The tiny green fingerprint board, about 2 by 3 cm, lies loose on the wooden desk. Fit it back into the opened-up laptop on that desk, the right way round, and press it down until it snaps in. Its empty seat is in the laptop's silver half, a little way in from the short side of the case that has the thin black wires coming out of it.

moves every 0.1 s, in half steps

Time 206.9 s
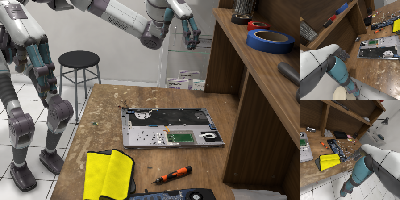C529 R434577412500600500568500427119t521487652i530630654m506630655e317581437 L530592536500600500431500573119t521513652i530370654m506370654e512620634

hold
Li499500500m500502500
L500500500i497500500m500524498
Li494500500m500554482
Li493500499m502567454
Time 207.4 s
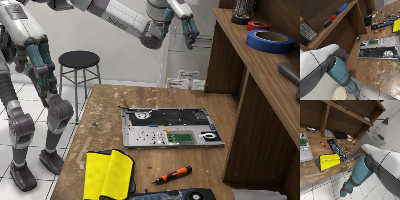C529 R435577412500600500568500427119t521487652i530630654m506630655e317581437 L530592536500600500431500573102t521514652i525371653m506411645e512620634

Lm503549448
Lm502521463
hold
Lm500502492
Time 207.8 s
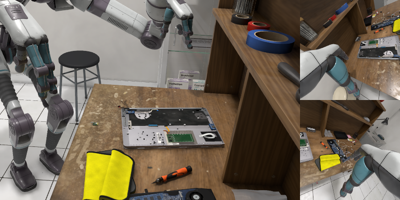C529 R435577412500600500568500427119t521487652i530630654m506630655e317581437 L530592536500600500431500573083t521514652i522374654m508445599e512620634

Li499501500m500501494
L493502493500502500500t500497501i499504500e505492504
L481504481500504500500t500493501i500507500e510480508
L466508465500508500500t500490501i500507499e516466514
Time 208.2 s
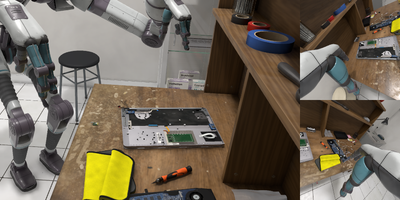C529 R435577412500600500568500427119t521487652i530630654m506630655e317581437 L527592534500600500433500574074t522509653i521383656m508446593e513618635

L450512449500514500500t500489501i500507499e522450516
L439518439498520501500t500490500i500507499e524444511
L435522432498524501500t500490500i500508500e517464489
L433524429498526501500t500489500i500510496e505498459
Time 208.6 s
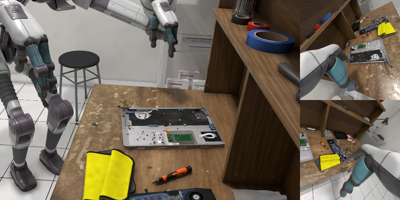C529 R434577412500600500568500427119t521487652i530630654m506630655e317581437 L514596520501600501445499583056t522496653i522392655m508446593e518608635

L432524427497528502500t500490499i501511491e494518442
R499500498 L430526428497530502500t500490493i502510485
L428530430498530501500t502490486i503509484
R498500501 L428532430498528501500t502490483i502509490
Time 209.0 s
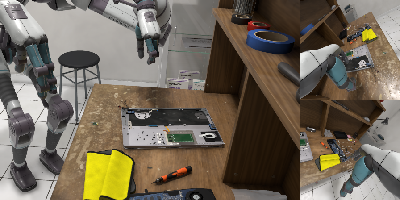C529 R434577412500600500568500427119t521487652i530630654m506630655e317581437 L499602505501600501464500593034t523481644i524407637m508446593e516612622

L430532428498528501500t502494487i502509496
L431534430498528501500t500493492i501510499
L433538434500528500500t500492497i501505500
L434540435500528500500t500490499i500505500
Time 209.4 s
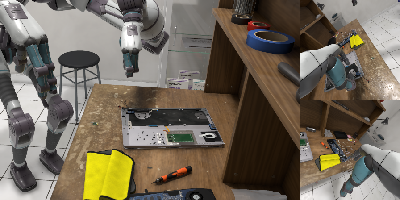C529 R434577412500600500568500427119t521487652i530630654m506630655e317581437 L484610490501600501484499599020t524472633i526417635m508446593e512617608

L434544435498528501500t500492500
L439550435498524501500t500497500i500502500
L442554435498518501500t500499500
L445556440498512501500t500499500
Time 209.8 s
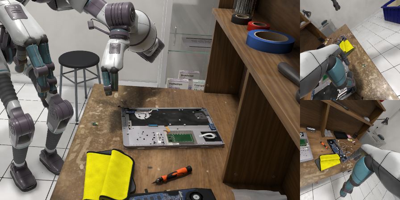C529 R434577412500600500568500427119t521487652i530630654m506630655e317581437 L471621476500600501501499600014t524467634i526419635m508446593e506622596

L450560449497508499500t500501500i500501500
L460554464t501498499i501504499m500500498
L473544477498502501500t500499500i500501500m500499500
L488526489t500498499i500501499
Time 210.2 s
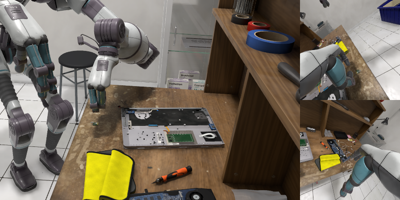C529 R434577412500600500568500427119t521487652i530630654m506630655e317581437 L463631469500600500504500600011t524465633i526421635m508446592e500628590

L495512496t500499500i500498500
Li500499500
hold
hold
L500506500
